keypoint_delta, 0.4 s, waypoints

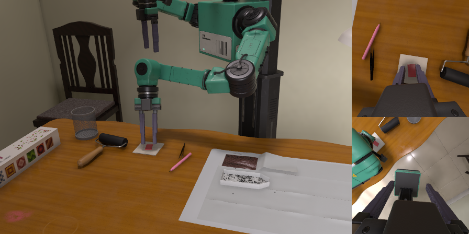R -101 229 1209, 0 100 0, -45 0 89, 80. L -111 482 955, -3 94 -34, -100 0 8, 26. Camera 513, -2 39 92, 100 5 0

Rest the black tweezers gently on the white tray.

R501500500500500500500499500 L581475486494500504494499498
